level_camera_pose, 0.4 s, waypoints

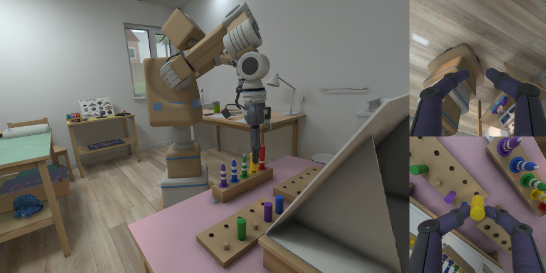R 126 201 526, 0 100 -1, 16 1 99, 14, tips 0 -16 145, 0 15 146. L 250 167 1376, 0 100 0, 91 1 -41, 23, tips 0 20 146, 0 -20 147. Base. Camera 364, -2 25 97, 100 6 0
R532550382500600499516501599014t500500500i500500500 L563542594500600500591501459023t500500500i500500500 B500500500

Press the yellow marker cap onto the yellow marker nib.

R539547415500600500515500599000t500514494i500479490 L563542594500600500591500459023t500501500i500499500
